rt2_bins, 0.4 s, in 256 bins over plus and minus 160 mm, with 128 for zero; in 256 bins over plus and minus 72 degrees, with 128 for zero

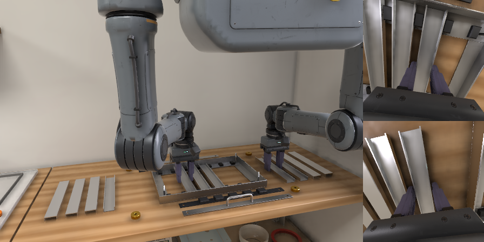R 390 -261 14, 0 0 -100, -4 100 0, 40. L 372 95 20, 0 0 -100, -5 100 0, 33. Base. Camera -473 260 458, 95 -18 -26, -19 -98 -3

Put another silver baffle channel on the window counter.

0 128 132 147 128 128 128 146 126 131 150 127 128 128 186 128 128 128
